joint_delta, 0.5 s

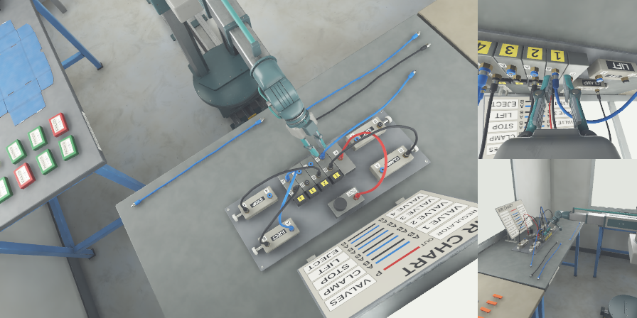R joints 3 90 126 126 12 -58 -21, 885 -9 85, 54 15 -83, -24 97 1, 21. Torso joints 630. Base. Camera 1158 -243 1066, -36 1 -93, 51 84 -19

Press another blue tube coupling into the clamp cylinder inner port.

R462531502502490356719500 B500500500
